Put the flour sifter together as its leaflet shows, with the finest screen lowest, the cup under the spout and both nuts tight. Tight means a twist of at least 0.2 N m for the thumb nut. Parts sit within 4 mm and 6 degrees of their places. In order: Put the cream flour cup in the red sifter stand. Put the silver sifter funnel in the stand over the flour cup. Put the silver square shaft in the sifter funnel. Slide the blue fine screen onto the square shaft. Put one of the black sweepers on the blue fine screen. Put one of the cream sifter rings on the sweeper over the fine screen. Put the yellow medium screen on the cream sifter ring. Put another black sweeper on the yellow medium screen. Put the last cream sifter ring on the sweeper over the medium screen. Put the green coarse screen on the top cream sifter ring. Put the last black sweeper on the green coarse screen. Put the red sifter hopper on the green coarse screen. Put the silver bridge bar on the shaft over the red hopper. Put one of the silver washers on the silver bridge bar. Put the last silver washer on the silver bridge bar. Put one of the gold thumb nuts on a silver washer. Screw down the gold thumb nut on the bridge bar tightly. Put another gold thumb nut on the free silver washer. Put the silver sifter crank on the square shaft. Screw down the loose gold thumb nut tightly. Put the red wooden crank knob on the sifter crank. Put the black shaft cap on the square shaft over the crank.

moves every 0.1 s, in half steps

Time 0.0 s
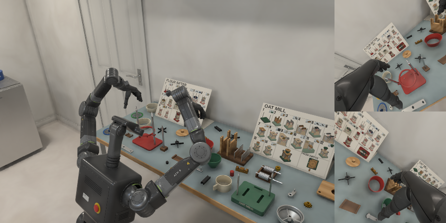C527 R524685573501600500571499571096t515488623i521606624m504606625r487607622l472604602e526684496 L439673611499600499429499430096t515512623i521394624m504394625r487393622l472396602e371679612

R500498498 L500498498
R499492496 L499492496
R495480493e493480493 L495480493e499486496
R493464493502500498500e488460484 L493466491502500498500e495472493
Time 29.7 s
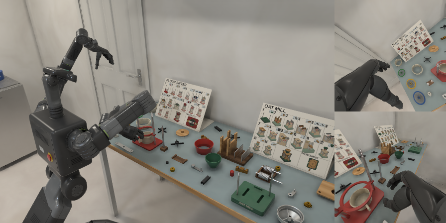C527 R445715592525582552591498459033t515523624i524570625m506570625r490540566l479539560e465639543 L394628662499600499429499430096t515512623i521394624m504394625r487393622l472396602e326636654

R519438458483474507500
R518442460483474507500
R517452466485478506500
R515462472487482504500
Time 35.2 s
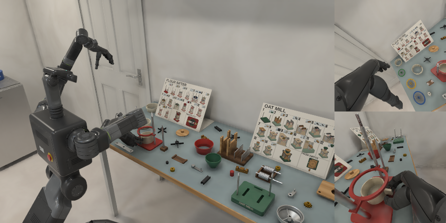C527 R443739615556569546564500423016t515529624i524560626m506560625r490540566l479539560e449674567 L394628662499600499429499430096t515512623i521394624m504394625r487393622l472396602e326636654

Rt500504500i500494499m500495500
Ri500493499m500495500
Rt500504500i500493499m500495500
Rt499504500i500499500m500495500
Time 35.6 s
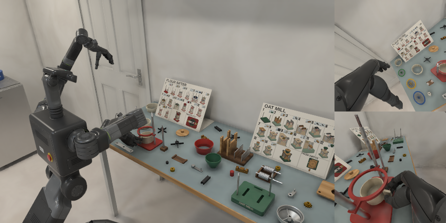C527 R443739614556569546564499423007t516533624i524554626m506555626r490540566l479539560e449674567 L394628662499600500429499430096t515512623i521394624m504394625r487393622l472396602e326636654

Rm500495500
Rt500502499i499497499m500499499
Rt501507498i499494498m500497498r500501498l500501498
Rt501510497i498492498m499496497r500500497l501500497
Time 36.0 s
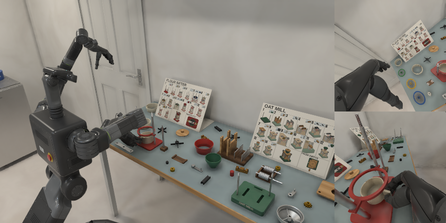C527 R443739615556569546564499423005t516534624i524554626m507553625r490540565l478539559e449674567 L394628662499600499429499430096t515512623i521394624m504394625r487393622l472396602e326636654

Rt501512496m499495497l501501497
Rt501512496i498493497m499494497r500500497l501501497
Rt501513496i499492497r500500497
Rl500500498
Rr500500497l500500498
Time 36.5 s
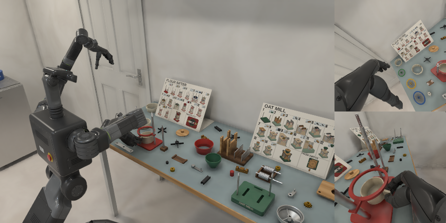C527 R443739615556569546564499423004t516534624i524553626m506553625r490540561l479540555e449674567 L394628662499600499429499430096t515512623i521394624m504394625r487393622l472396602e326636654

hold
Ri498493497r500501497l500501498e503506496
R500498498502498500500
R501498496502496500500
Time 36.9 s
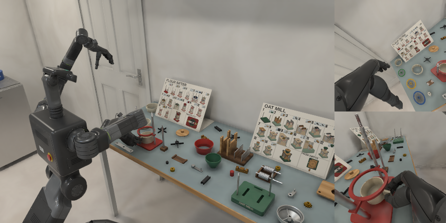C527 R443739615556569546564500423004t516534624i524553625m506553625r490541558l479541553e449675567 L394628662499600500429499430096t515512623i521394624m504394625r487393622l472396602e326636654

R501498494500492500500r499501498l500501498
R501496492500490500500t500511497i499494498m500496498e509502491
R501496492500490500500t500509497i499495498m500497498
R501498492500488500500r500502499e514506488
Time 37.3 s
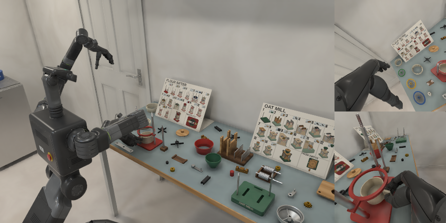C527 R443739614553569550568500427004t516534624i524553626m506553625r490542556l478542551e452675565 L394628662499600500429499430096t515512623i521394624m504394625r487393622l472396602e326636654

R501498492500488500500
R503498492500488500500
R505496493500488500500
R505498493500488500500e507478495
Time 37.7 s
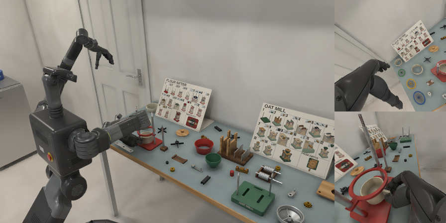C527 R443739613548569554575500433004t516534624i524553625m506553625r490543556l478542551e454674563 L394628662499600499429499430096t515512623i521394624m504394625r487393622l472396602e326636654

R505498493500488500500
R503498492500488500500e502474498
R503500494500492500500
R503500496
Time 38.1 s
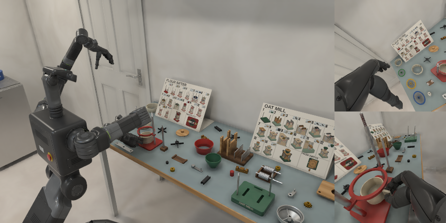C527 R444739612544569557579500439004t516534624i524553625m506553625r490543556l478542551e455669562 L394628662499600499429499430096t515512623i521394624m504394625r487393622l472396602e326636654

hold
hold
hold
R500500498t499504499i499497499m500499500
Rt501500500i500499500m500499500
